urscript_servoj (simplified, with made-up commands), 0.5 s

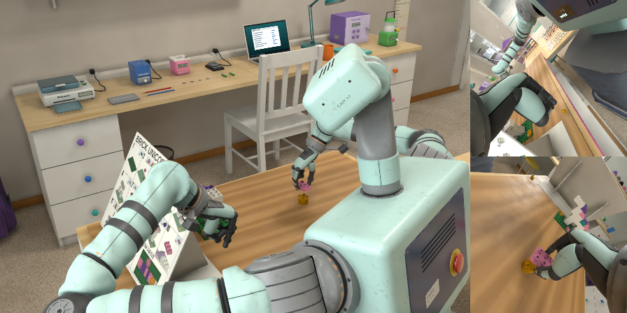R joints 32 75 -16 87 134 -87 -38, 495 -395 72, 0 0 -100, 35 94 0, 17, tips 13 17 104, 13 57 106, 5 36 57. L joints 70 65 -37 130 138 -87 -1, 349 98 212, -1 -3 -100, 26 97 -3, 0, tips 18 -37 67, 15 -40 105, 5 -37 63. Torso joints 173. Base. Camera -204 643 797, 61 -65 -45, -74 -67 -4
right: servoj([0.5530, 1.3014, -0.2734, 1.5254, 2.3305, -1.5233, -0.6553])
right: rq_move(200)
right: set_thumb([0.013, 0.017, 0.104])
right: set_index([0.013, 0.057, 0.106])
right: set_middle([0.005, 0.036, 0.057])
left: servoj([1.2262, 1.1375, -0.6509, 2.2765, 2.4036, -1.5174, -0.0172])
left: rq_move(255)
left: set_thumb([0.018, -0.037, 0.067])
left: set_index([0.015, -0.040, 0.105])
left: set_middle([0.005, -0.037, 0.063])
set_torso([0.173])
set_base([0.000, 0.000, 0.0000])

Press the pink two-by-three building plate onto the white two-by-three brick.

right: servoj([0.7845, 1.2399, -0.3999, 1.6028, 2.2523, -1.5268, -0.4143])
right: rq_move(247)
right: set_thumb([0.013, 0.023, 0.104])
right: set_index([0.013, 0.052, 0.104])
left: set_thumb([0.018, -0.038, 0.067])
set_base([0.000, 0.000, 0.0001])
